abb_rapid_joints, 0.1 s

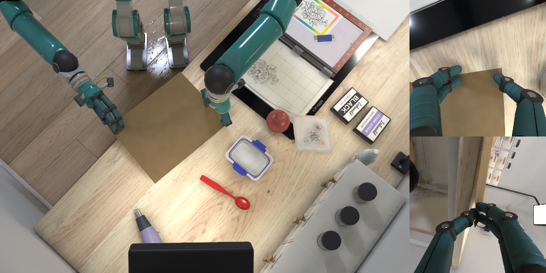R joints 44 42 -27 102 15 -10 11, 631 -102 770, 81 58 -10, -9 28 96, 0, tips 0 -7 147, 12 5 148, -12 5 148. L joints 100 52 -66 77 -98 92 71, 606 192 768, -2 5 -100, 91 42 0, 55, tips 0 37 145, 12 -35 147, -12 -36 147. Torso joints 354. Camera 1041 71 1995, -28 6 -96, 8 100 4
T_ROB_R: MoveAbsJ [44.0,42.3,-27.4,101.8,15.1,-10.4,10.5], vmax, fine, tool0;
T_ROB_R: g_MoveTo 0.0;
T_ROB_R: Set_thumb [0.0,-6.6,147.2];
T_ROB_R: Set_index [11.5,4.9,148.3];
T_ROB_R: Set_middle [-11.5,4.8,148.2];
T_ROB_L: MoveAbsJ [100.3,52.3,-65.6,76.6,-97.9,91.9,70.6], vmax, fine, tool0;
T_ROB_L: g_MoveTo 55.4;
T_ROB_L: Set_thumb [0.0,36.9,145.5];
T_ROB_L: Set_index [11.5,-35.4,146.5];
T_ROB_L: Set_middle [-11.5,-35.8,146.6];
Set_torso [354.0];

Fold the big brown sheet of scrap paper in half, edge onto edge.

T_ROB_R: MoveAbsJ [43.7,41.8,-26.8,103.4,10.2,-11.8,6.7], vmax, fine, tool0;
T_ROB_R: Set_thumb [0.0,-0.1,144.7];
T_ROB_R: Set_index [11.5,0.0,146.1];
T_ROB_R: Set_middle [-11.5,0.0,146.2];
T_ROB_L: MoveAbsJ [100.1,52.2,-66.0,76.9,-98.5,91.7,70.7], vmax, fine, tool0;
T_ROB_L: g_MoveTo 59.4;
T_ROB_L: Set_thumb [0.0,37.0,145.5];
T_ROB_L: Set_index [11.5,-35.6,146.1];
T_ROB_L: Set_middle [-11.5,-42.8,147.8];
